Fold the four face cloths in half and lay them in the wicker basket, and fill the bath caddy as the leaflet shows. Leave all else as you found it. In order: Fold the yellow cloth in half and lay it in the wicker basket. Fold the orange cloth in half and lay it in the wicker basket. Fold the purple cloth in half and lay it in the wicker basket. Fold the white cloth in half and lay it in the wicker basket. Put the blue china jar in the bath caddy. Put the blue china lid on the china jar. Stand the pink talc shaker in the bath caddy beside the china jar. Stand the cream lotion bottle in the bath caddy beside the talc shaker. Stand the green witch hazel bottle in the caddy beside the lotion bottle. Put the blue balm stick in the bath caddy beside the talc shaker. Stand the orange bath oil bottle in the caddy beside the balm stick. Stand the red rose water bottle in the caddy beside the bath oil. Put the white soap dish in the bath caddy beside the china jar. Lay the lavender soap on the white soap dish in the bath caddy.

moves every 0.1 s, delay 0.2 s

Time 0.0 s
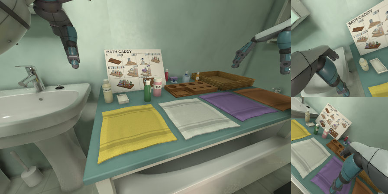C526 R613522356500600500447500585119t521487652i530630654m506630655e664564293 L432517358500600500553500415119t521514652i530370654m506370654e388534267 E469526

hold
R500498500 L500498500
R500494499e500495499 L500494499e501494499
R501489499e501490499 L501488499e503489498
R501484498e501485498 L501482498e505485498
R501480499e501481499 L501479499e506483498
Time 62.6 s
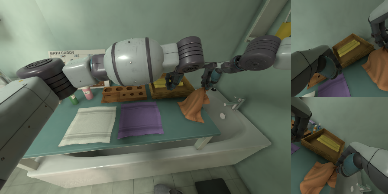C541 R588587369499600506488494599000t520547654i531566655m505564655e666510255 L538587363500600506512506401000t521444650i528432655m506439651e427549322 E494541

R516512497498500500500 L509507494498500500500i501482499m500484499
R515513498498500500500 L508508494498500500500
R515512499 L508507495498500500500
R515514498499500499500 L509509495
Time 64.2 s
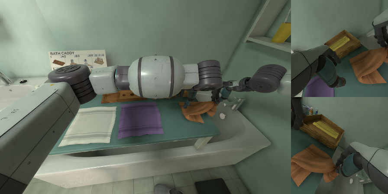C541 R610612365500600502488498599000t520547654i531566655m505564655e674533243 L555603355500600502512502401060t521482654i530402655m505402654e443555324 E494541

R505517497 L514510499
R504514498 L511509499
R503510498 L509507498
R502506499 L505504499
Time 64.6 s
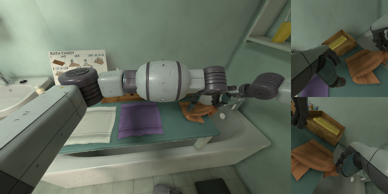C541 R613619363500600502488498599000t520547654i531566655m505564655e675538241 L561607355499600502512502401060t521482654i530402655m505402654e448558324 E494541

hold
hold
hold
L501500499500501500500t500497500i500501500m500501500
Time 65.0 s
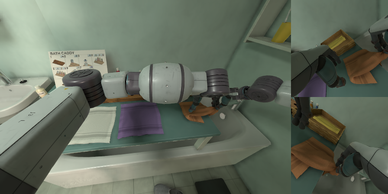C541 R614622363500600502488498599000t520547654i531566655m505564655e675539241 L563609355499600502512502401060t521482654i530402655m505402654e451559324 E494541

L504501497t500493500i500504500m500505500
L507502496500502500500i500505500
L509502496500502500500t500495500i500505500m500505500
L509502496500502500500t500495500i500505500m500505500e507499500
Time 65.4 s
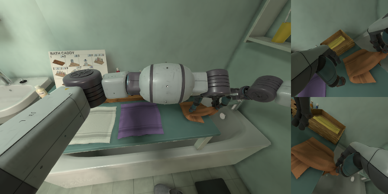C541 R614622363500600502488498599000t520547654i531566655m505564655e675539241 L564609354500600502511502401053t521478654i530404655m505405654e451559324 E494541

L509503495500502500500i500505500m500505500e507499500
L509503495500502500500t500496500i500505500m500505500e506499500
L509504495500502500500t500495500i500505500m500505500
L508504496500502500500t500495499i500505500m500505500
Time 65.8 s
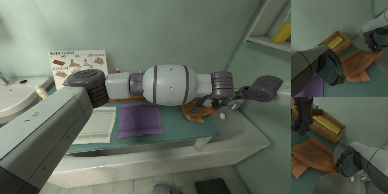C541 R614622363500600502488498599000t520547654i531566655m505564655e675539241 L568610352499600502508502400042t521473654i530410655m505411654e454559324 E494541

L508504496500502500500t500495499i500505500m500505500
L508504496500502500500t500495500i500505500m500505500
L508504496500502499500i500505500m500505500
L507505497500502499500t500497500i500505500m500505500
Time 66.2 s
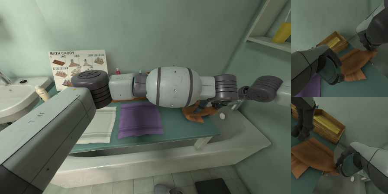C541 R614622363500600502488498599000t520547654i531566655m505564655e675539241 L571612350499600502505502400030t521467653i530416655m505417654e457560324 E494541

L507505497500503500500t500496500i500505500m500505500
L507505496t500495500i500505500m500505500
L507505496500502500500i500505500m500505500
L508505496500502500500t500495500i500505500m500505500
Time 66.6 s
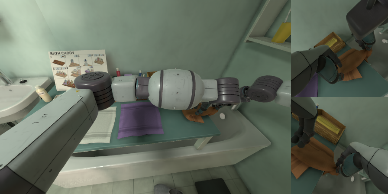C541 R614622363500600502488498599000t520547654i531566655m505564655e675539241 L575614349500600502501502400020t521463653i530422655m505423654e459561323 E494541

L508505497500502500500t500495500i500505500m500505500
L507506497500502499500t500495500i500505500m500505500
L506506497500502499500t500495500i500505500m500505500e502500500
L505506497500502500500t500495500i500506500m500505500
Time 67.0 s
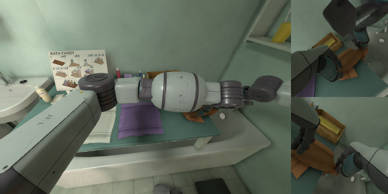C541 R614622363500600502488498599000t520547654i531566655m505564655e675539241 L577616347499600502499502400010t522458653i530427655m505428655e461562323 E494541

L506506497500502500500t500495500i500505500m500504500
L506508497500502500500t500495500m500503500
L506508497500502500500t500492498i500506498m500503499
L504508497500502500500t502482493i499513495m501506497
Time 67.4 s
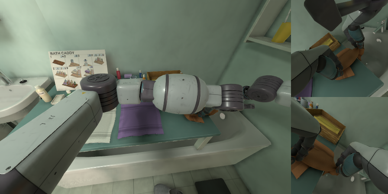C541 R614621363500600502488498599000t520547654i531566655m505564655e675539241 L580619346500600502496502400000t522452654i530434655m505435655e463563323 E494541

L503508497500502500500t502480492i499514494m501507497
L504509498500502500500t504472488i499520491m501508496
L504509498t505469485i499523489m501508495
R500500500 L504507498500501499500t504471487i500521490m500507496
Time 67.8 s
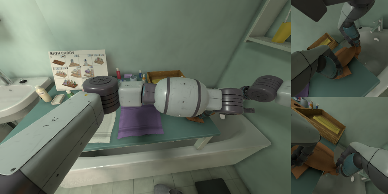C541 R614621363500600502488498599000t520547654i531566655m505564655e675539241 L582622345500600502493502400000t521447652i529435655m506439653e464565322 E494541

L502505499500501499500t504473488i500520491e500511498
L501503500500501500500t505471487i499522490e499510498
Lt505474488i502520491m501506497
L500499500t505477491i504518493m501505498
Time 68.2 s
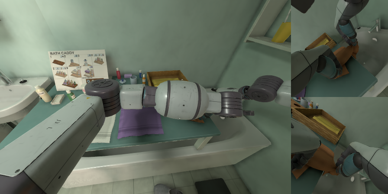C541 R614621363500600502488498599000t520547654i531566655m505564655e675539241 L583625344500600502491502400000t519447652i525435654m505439652e465567322 E494541

Lt504480492i500517493m501504498
Lt503480491
Lt503485494i497512495m501503499
Lt504484493i499514494m501503498
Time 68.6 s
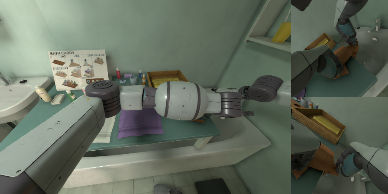C541 R614621363500600502488498599000t520547654i531566655m505564655e675539241 L583625344500600502491502400000t520445652i532436655m506439653e465569321 E494541

L501502500t504482493i499515494m501504498
L501505501t504481492i499516493m500505497
L502507501t505476490i499518492m500506497
L502507501t504478490i499517492
L501507501t504479491m501505497
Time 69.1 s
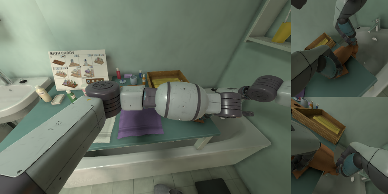C541 R614621363500600502488498599000t520547654i531566655m505564655e675539241 L584626344500600502491502400000t520446652i530436655m506439653e465569321 E494541

L500507502t505472486i496522490m501509496
L500505501
hold
L500501500
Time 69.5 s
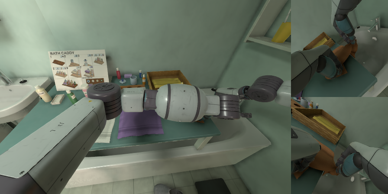C541 R614621363500600502488498599000t520547654i531566655m505564655e675539241 L584629345500600502491502400000t519445652i529435655m506439653e466571321 E494541

hold
hold
L499501498500502500500
L498501495500504500500e494507499
L497501491500508500500e489516497
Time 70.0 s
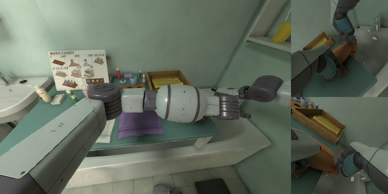C541 R614621363500600502488498599000t520547654i531566655m505564655e675539241 L584629345500600502490502400000t519445652i529436655m505439653e466571321 E494541

L496500488500511500500i500524489e485515497
L494501487500512500500e483507499
L493501487499513500500e481500501
L493501487499513500500e481498502
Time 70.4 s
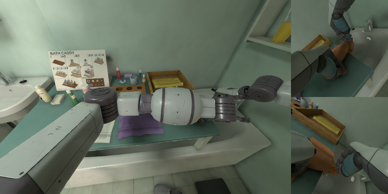C541 R614621363500600502488498599000t520547654i531566655m505564655e675539241 L583629341500600502478502402000t519445652i529436655m505439653e461576320 E494541

L493501488500512500500
L493501489500512500500
L491501490499512500500
L490501490499512500500
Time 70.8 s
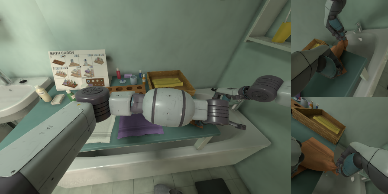C541 R614621363500600502488498599000t520547654i531566655m505564655e675539240 L580629336500600502461502408000t519445652i529436655m505439653e454575320 E494541

L490501489499512500500
L490501489499512500500e481495500
L489501490499512500500
L490500492499510500500
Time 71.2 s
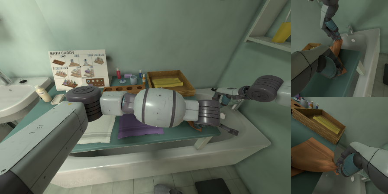C541 R614621363500600502488498599000t520547654i531566655m505564655e675539240 L577629332501600502447502415000t519445652i529436655m505439653e446574320 E494541

L492500495499507500500
L496500497500504500500
Lm502509495
hold
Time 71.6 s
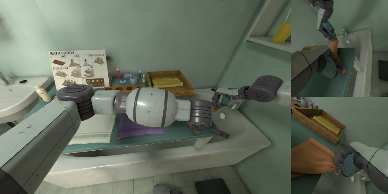C541 R614621363500600502488498599000t520547654i531566655m505564655e675539241 L573629328501600501435502424000t519445652i529436655m505439653e439573320 E494541

hold
Lt506471486
hold
L500496500
L501490500499499500500
L501486500499498500500
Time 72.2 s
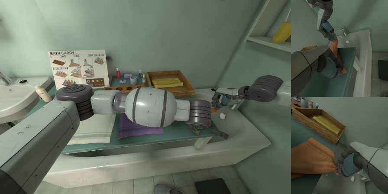C541 R614621363500600502488498599000t520547654i531566655m505564655e675539241 L572629328501600502435502424000t519445652i529436655m507439653e439573320 E494541

L500485500500497500500
L500489500e501492502
hold
Lt504487495i500511495m500502498
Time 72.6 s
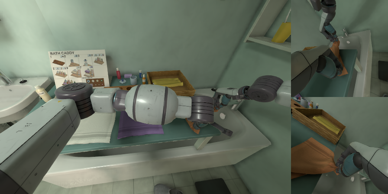C541 R614621363500600502488498599000t520547654i531566655m505564655e675539241 L572624328501600501437501423000t519445652i529436655m507439653e439571321 E494541

hold
Lt504486495i500512495
Lt505477490i500518492m500506497
Lt505475489i499520491m500507496
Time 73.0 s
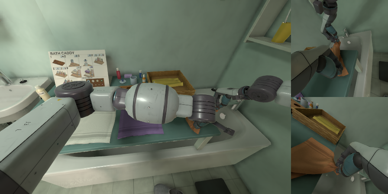C541 R614622363500600502488498599000t520547654i531566655m505564655e675539241 L572623328501600501437502422000t520445652i529435655m506438653e439569321 E494541

Lt505477490i498518492m500507497
L499499502500498500500t503489495i495509495m500498499
L498497504500496500500t501517502i495485501m499479502
L497496507500494500500t502539503i498464501m499465502
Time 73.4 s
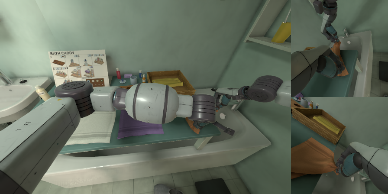C541 R614622363500600502488498599000t520547654i531566655m505564655e675539241 L572623328501600501437502422000t521442651i536439654m506438653e439569321 E494541

L497495510500492500500t503539504i500466501m499463502
L498495511500490500500t501533501i499477501m501478500
L498495510500490500500i499487499m502490499
L498496509500490500500m501497499
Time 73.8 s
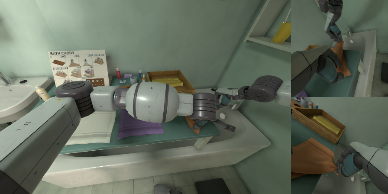C541 R614622363500600502488498599000t520547654i531566655m505564655e675539241 L571622330501600501442502418029t521464654i531417655m504413655e440569321 E494541

L498496509500490500500e506496502
L498497508500490500500
L498497509500490501500
L498498509500490501500
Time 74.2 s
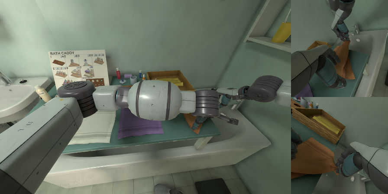C541 R614621363500600502488498599000t520547654i531566655m505564655e675539241 L570620335501600501457501410070t521487653i530397655m506397654e442569322 E494541

L499498510501490500500
L499499510501491500500
L499500511500491500500
L499501511500491500500
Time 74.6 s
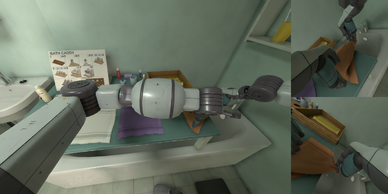C541 R614621363500600502488498599000t520547654i531566655m505564655e675539240 L569619339501600501471501404070t521487653i530397654m506397654e445569322 E494541

L500502510500492501500
L499502510501492501500
L499502509501492500500e507498500
L499502510500492500500
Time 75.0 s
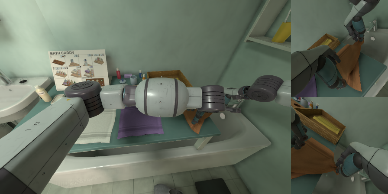C541 R614621363500600502488498599000t520547654i531566655m505564655e675539240 L569619343501600501482501402070t521487653i530397654m506397654e448570322 E494541

L500503511500492500500
L500505510500492500500
L500504510500492500500
L501505510500492500500
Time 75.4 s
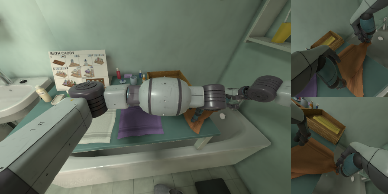C541 R614622363500600502488498599000t520547654i531566655m505564655e675538241 L569620348501600501495501400070t521487653i530397654m506397654e451571322 E494541

L500506511501492501500
L500506509501494501500
L500504507500495500500
L500503504
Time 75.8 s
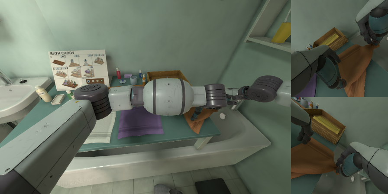C541 R614622363500600502488498599000t520547654i531566655m505564655e675539241 L569622352501600501506501400070t521487653i530397654m506397654e455572321 E494541

hold
hold
hold
L500503499
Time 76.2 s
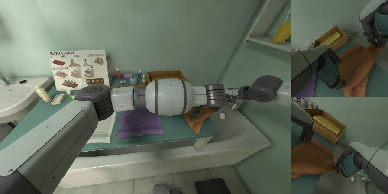C541 R614622363500600502488498599000t520547654i531566655m505564655e675539241 L569624354500600501512501401070t521487653i530397654m506397654e456573321 E494541

L499507498501500500500e500500500
L499510498
L500510499
L501511499
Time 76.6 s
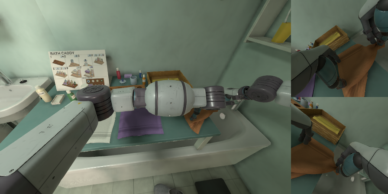C541 R614622363500600502488498599000t520547654i531566655m505564655e675539241 L568626354500600502512502401070t521487653i530397654m506397654e456574321 E494541

L501509498
L501506499
hold
L500501500500500501500
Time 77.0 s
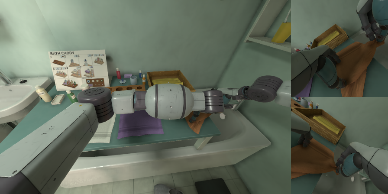C541 R614622363500600502488498599000t520547654i531566655m505564655e675539241 L569630353500600502512502401070t521487653i530397654m506397654e456576320 E494541

hold
hold
Lt500496500i500502500m500502500
Lt500493500i500505500m500505500
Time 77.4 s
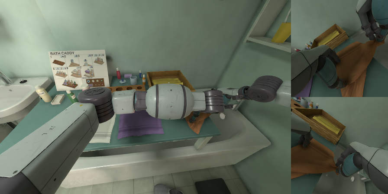C541 R614622363500600502488498599000t520547654i531566655m505564655e675539241 L569630353499600502512502401070t521487653i530396654m505397654e456576320 E494541

hold
Li500505500m500505500
Lt500496500i500505500m500505500
Lt500496500i500505500m500505500
Li500505500m500505500
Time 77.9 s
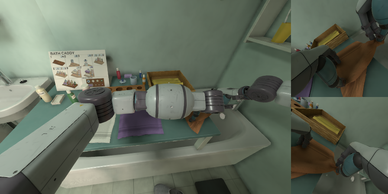C541 R614622363500600502488498599000t520547654i531566655m505564655e675539241 L569630353499600502512502401062t521483653i530401654m506401654e456576320 E494541

Lt500496500i500505500m500505500
Lt500496500i500505500m500505500
Lt500495500i500505500m500505500
Lt501495500i500505500m500504500
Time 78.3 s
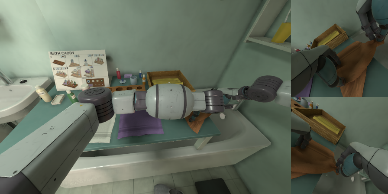C541 R614622363500600502488498599000t520547654i531566655m505564655e675539241 L569630353499600502512502401053t521480653i529407655m506408654e456576320 E494541

Lt501495500i500505500m500504500
Lt501495500i500505500m500504500
Lt500495500i500505500m500504500
Lt500494500i500505500m500504500
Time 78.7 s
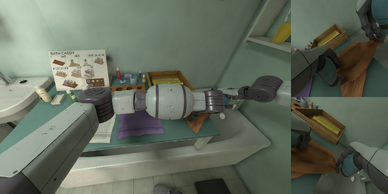C541 R614622363500600502488498599000t520547654i531566655m505564655e675539241 L569630353499600502512502401043t521477653i529413655m506413654e456576320 E494541

Lt500494500i500505500m500504500
L500502500t500494500i500505500m500504501
Lt500494500i500506500m500504501
Lt500493500i500506500m500505500
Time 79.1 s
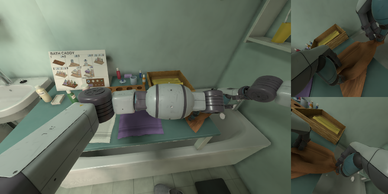C541 R614622363500600502488498599000t520547654i531566655m505564655e675539241 L569630353499600502512502401034t521472654i529418655m506418654e456576320 E494541

Lt500493500i500506500m500506500
Lt500493500i500506500m500506500
Lt501492500i500507500m500506500
Lt501491499i500508499m500506499
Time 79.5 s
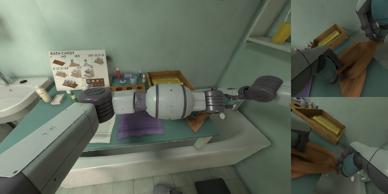C541 R614622363500600502488498599000t520547654i531566655m505564655e675539241 L569630353499600502512502401024t521468654i529424655m506423655e457576320 E494541

Lt500491499i500508499m500506499
Lt500496499i500508499m500506500
Li500503499m500505500
Lm500506500
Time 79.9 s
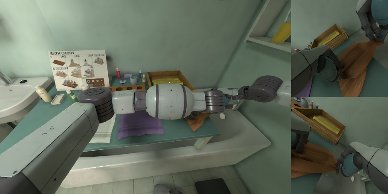C541 R614622363500600502488498599000t520547654i531566655m505564655e675539241 L569630353499600502512502401012t521462654i529430655m506430655e457576320 E494541

Lm500507499
Lt500490497i500506498m500503498
Lt502478493i500514495m501506496
Lt503466487i499522491m501509494
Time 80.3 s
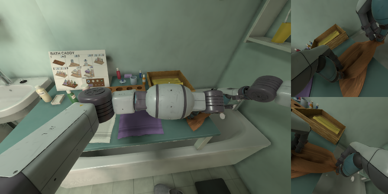C541 R614622363500600502488498599000t520547654i531566655m505564655e675539241 L569630353499600502512502401008t522462654i529432655m505434655e456576320 E494541

Lt503466486i499522490m501509495
hold
Lm501507496
Lt504469487i498523490m501508496
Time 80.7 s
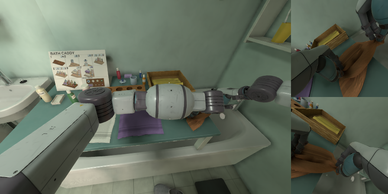C541 R614622363500600502488498599000t520547654i531566655m505564655e675539241 L569630353499600502512502401000t523455652i533436654m506439653e456576320 E494541

hold
hold
L500501500t504468487i499524489m501509496
L500500500
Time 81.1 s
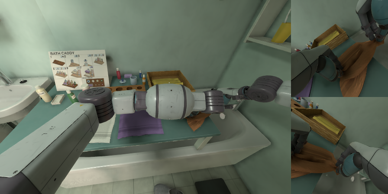C541 R614622363500600502488498599000t520547654i531566655m505564655e675539241 L569630353499600502512502401000t521454652i529435655m506439653e456576320 E494541

R501500500 L500498500i499524489
R501499500500500501500 L500496500i498525489m501510495
R501499500 L500495500t504468486
R501499500 L499495500500499500500t504468486
R501498500 L499494501i499524489
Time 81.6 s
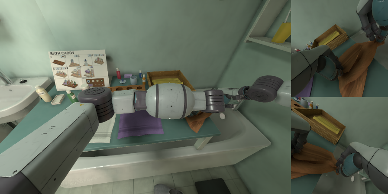C541 R614621363500600502488498599000t520547654i531566655m505564655e675540240 L569629353499600502512502401000t521453653i530436655m506440653e457575320 E494541

R501498500 L499493501
R501498500 L500493501m500510495e499494502
L500493500t504467486e498494502
R500498500 L500492500500500499500e499494502
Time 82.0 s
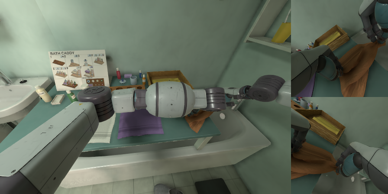C541 R614621363499600502488498599000t520547654i531566655m505564655e675541239 L569626353499600502512502401000t521453653i530437655m507440653e456574321 E494541

R500496500 L500492500i498524489e499496501
R500495499 L499492501
R499495498 L499492501t504466485i498525488
R499495498499500500500 L498492502
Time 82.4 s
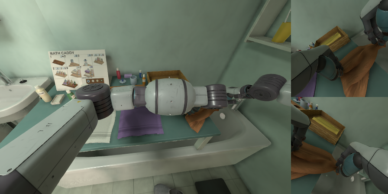C541 R614619363499600502488498599000t520547654i531566655m505564655e676542239 L568623353500600502512502401000t521453653i530437655m507440654e456572321 E494541

R498493499 L496491502i497522489
R497492500 L495490503e496489503
R497492499 L495489503e496483504
R497491498 L495489503e496480504
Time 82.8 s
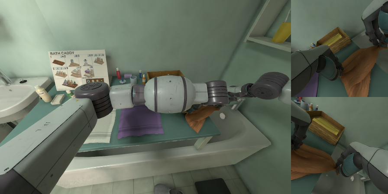C541 R614617362499600502488498599000t520547654i531566655m505564655e676543238 L568619354500600502512502401000t521453653i530439654m507440654e455570322 E494541

R497490498 L495489503e495482503
R497492499 L496491503e496487502
R498494499 L497493503
R499497500 L498496502
